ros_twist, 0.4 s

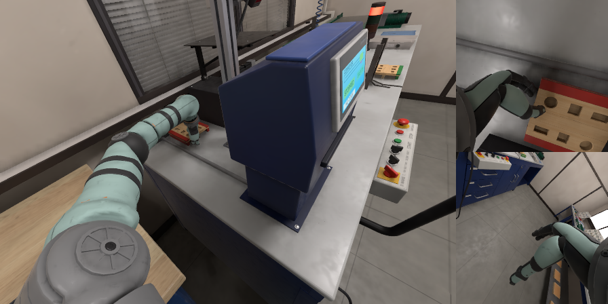R 282 -635 219, 0 0 -100, 100 0 0, 81, tips 13 -10 103, 18 89 104, 3 90 105. L 537 678 34, 38 69 -62, 29 55 79, 30, tips 13 -18 104, 20 -61 105, 5 -60 106. Base. Head 41 32. Camera 174 59 497, 51 56 -65, 64 -75 -14

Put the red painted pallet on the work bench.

right_twist: {linear: {x: 0.000, y: 0.000, z: 0.000}, angular: {x: 0.00, y: 0.00, z: 0.00}}
right_gripper: {position: 0.081}
right_thumb: {thumb_x: 0.000, thumb_y: 0.000, thumb_z: 0.000}
right_index: {index_x: 0.000, index_y: 0.000, index_z: 0.000}
right_middle: {middle_x: 0.000, middle_y: 0.000, middle_z: 0.000}
left_twist: {linear: {x: 0.029, y: 0.056, z: -0.007}, angular: {x: 0.00, y: 0.00, z: 0.00}}
left_gripper: {position: 0.030}
left_thumb: {thumb_x: 0.000, thumb_y: 0.000, thumb_z: 0.000}
left_index: {index_x: 0.000, index_y: 0.000, index_z: 0.000}
left_middle: {middle_x: 0.000, middle_y: 0.000, middle_z: 0.000}
cmd_vel: {linear: {x: 0.000, y: 0.000}, angular: {z: 0.000}}
head: {pan: 0.00, tilt: 0.00}
